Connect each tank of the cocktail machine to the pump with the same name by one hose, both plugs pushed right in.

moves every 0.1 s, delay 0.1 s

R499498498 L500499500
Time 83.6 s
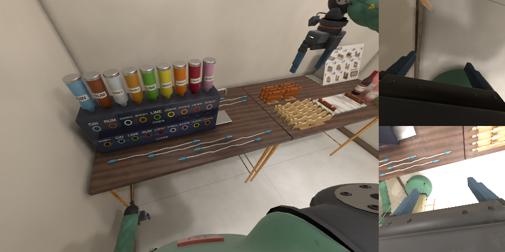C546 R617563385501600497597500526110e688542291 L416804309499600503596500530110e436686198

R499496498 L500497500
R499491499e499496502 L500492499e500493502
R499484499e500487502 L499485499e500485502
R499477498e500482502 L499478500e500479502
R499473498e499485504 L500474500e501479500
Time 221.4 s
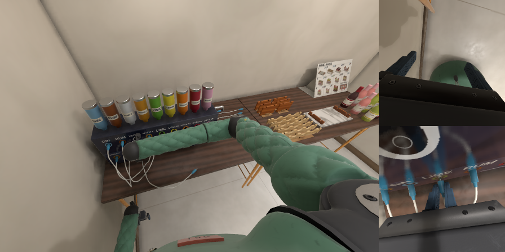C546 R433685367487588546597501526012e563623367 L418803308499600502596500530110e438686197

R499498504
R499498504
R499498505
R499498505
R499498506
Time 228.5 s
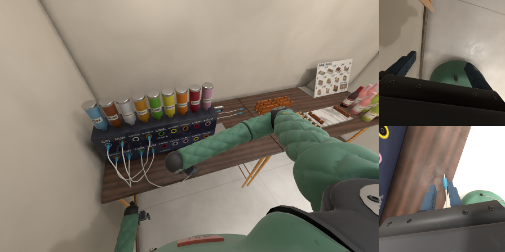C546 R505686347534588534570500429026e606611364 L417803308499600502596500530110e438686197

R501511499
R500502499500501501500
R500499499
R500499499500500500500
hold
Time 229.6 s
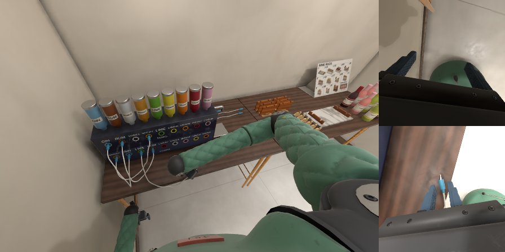C546 R507693347535588532567501425026e607614362 L417803308499600502596501530110e438686197

R501503502
R500503501500501500500
R500504501
R500504501
R500504500e497499501
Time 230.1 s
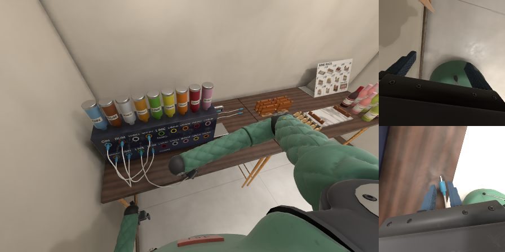C546 R507696349536588532566501425026e607615362 L417803308499600502596501530110e438686197

R499504499
R499504499
R500505499
R500504499
R500504499
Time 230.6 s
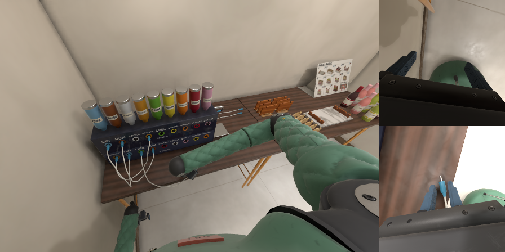C546 R507699349536588532566501425026e607615361 L417803308499600502596501530110e438686197

R499505499
R499504499
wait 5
R499498499
hold
hold
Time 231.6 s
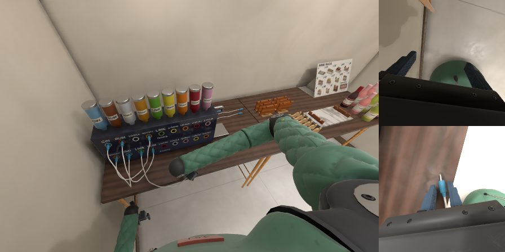C546 R507701349535588532566501425026e606617361 L417803308499600502596501530110e438686197

hold
R499499499500500500474
hold
hold
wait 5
R498487501500497500500
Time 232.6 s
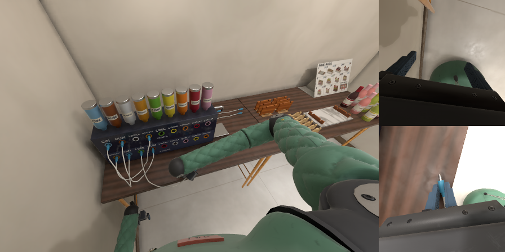C546 R507702349535588532566501425013e606617361 L417803308499600502596501530110e438686197

R496474504500492500500e500483510
R493465506500489500500
R490463506500487500500e498475513
R487464507500484500500
R485469508501483500500
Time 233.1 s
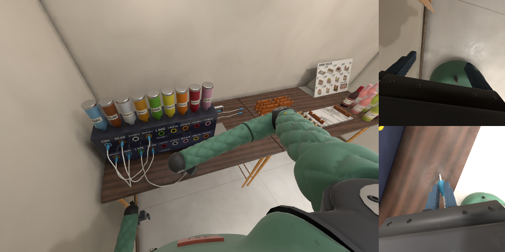C546 R505689351530588537576501436013e607608365 L417803308499600502596501530110e438686197

R483473509501483500500
R481475509500483499500e492477512
R480477509500483499500
R478478509500483500500
R477479509500483501500e492480510
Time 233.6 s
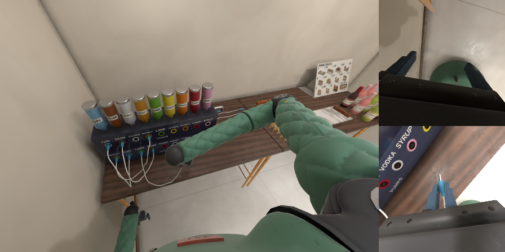C546 R497676355518588545593500463013e604597371 L417803308499600502596501530110e438686197

R476479509500483500500
R474479510500483500500
R473480511500484500500
R471481512500483500500e489479509
R469481513500483500500
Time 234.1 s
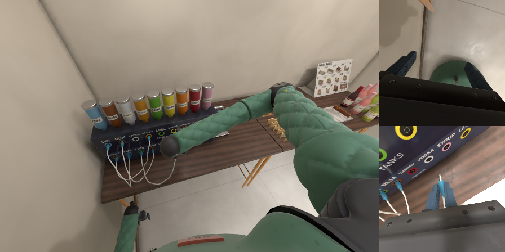C546 R485665361503588548600500493013e599586376 L417803308499600502596501530110e438686196

R467481516500483501500
R466482518500484501500e487480508
R472485516500487500500
R480488512500491500500
R490494505500495501500
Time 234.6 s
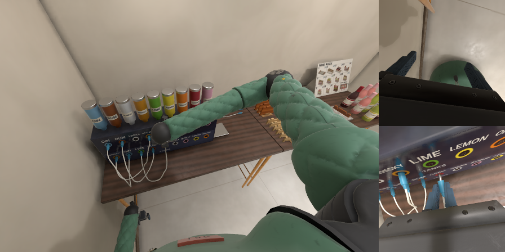C546 R470656370489588546597500522013e592575380 L418803308499600502596500530110e438686196

hold
hold
hold
hold
R501498500498501498500
